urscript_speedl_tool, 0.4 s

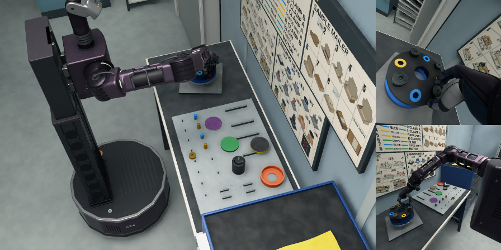R -6 1461 1486, -1 100 -1, 41 1 91, 34, tips 13 16 104, 20 62 105, 5 63 105, -8 34 55, -18 33 50. Base. Camera 1577, -5 78 62, 100 7 0

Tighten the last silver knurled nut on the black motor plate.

speedl(in_tool([-0.001, 0.002, -0.001, -0.03, -0.01, -0.18]), a=5)
rq_move(147)
set_thumb([0.000, 0.000, 0.000])
set_index([0.000, 0.000, 0.000])
set_middle([0.000, 0.000, 0.000])
set_ring([0.000, 0.000, 0.000])
set_little([0.000, 0.000, 0.000])
set_base([0.000, 0.000, 0.000])
